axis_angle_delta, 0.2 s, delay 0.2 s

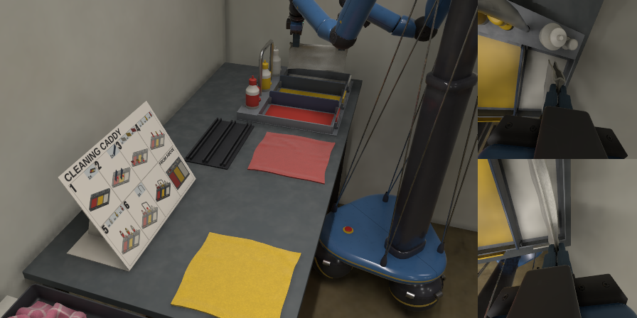R 434 -3 1011, 19 -17 -97, 71 -66 26, 7. L 570 144 1011, 19 -18 -97, 71 -65 26, 7. Base. Camera -983 1370 1708, 71 -43 -56, -51 -86 0

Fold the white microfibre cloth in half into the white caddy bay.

right position: 0.1 -0.1 0.0; rotation: 0.15 0.24 -0.96 0.2; gripper: 0.5
left position: 0.1 -0.1 0.0; rotation: 0.52 -0.14 -0.84 0.2; gripper: 0.4
base: 0.0 0.0 0.0
